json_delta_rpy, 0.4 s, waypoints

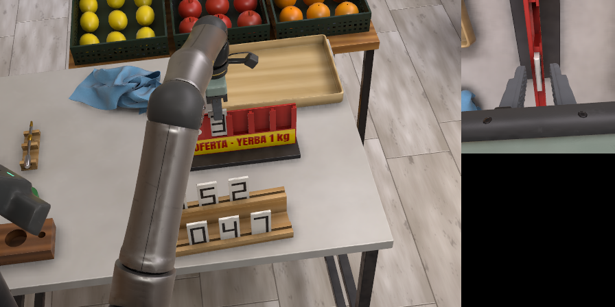R 616 -210 155, 0 0 -100, -100 2 0, 28. Camera -630 -139 1356, 68 -5 -74, -13 -99 -6

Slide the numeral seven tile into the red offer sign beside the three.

{"arm": {"position": {"x": -35.5, "y": -7.3, "z": 37.6}, "rotation": {"roll": -0.1, "pitch": 0.0, "yaw": 0.0}}}
